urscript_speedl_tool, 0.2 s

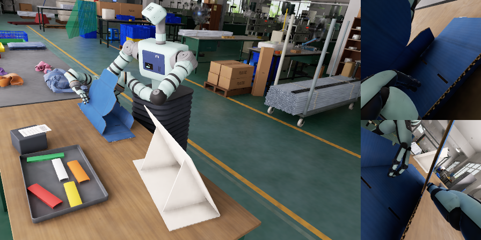R -534 619 1493, 16 96 -23, 57 -28 -78, 23, tips 40 89 62, 22 121 81, 4 129 85. L -365 625 1516, 6 100 4, 85 -7 53, 81, tips 13 6 102, 18 -89 104, 4 -90 106. Base. Camera 1462, 4 40 91, 100 -10 0

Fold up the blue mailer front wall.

speedl(in_tool([0.000, 0.000, 0.000, 0.00, 0.00, 0.00]), a=5) # right
rq_move(180) # right
set_thumb([0.000, 0.000, 0.000]) # right
set_index([0.000, 0.000, 0.000]) # right
set_middle([0.000, 0.000, 0.000]) # right
speedl(in_tool([-0.001, 0.050, -0.032, 0.17, 0.00, 0.00]), a=5) # left
rq_move(2) # left
set_thumb([0.000, 0.000, 0.000]) # left
set_index([0.000, 0.000, 0.000]) # left
set_middle([0.000, 0.000, 0.000]) # left
set_base([0.000, 0.000, 0.00])
